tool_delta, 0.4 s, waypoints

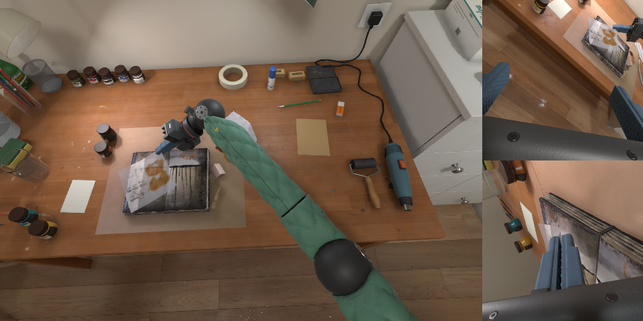R -268 648 377, -81 53 -25, 51 85 16, 2. L -415 417 -228, -10 56 82, 87 -36 35, 110. Camera 696, -2 89 46, 100 2 0

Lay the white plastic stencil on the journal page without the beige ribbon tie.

R500502501499500500498 L500500500500500500500
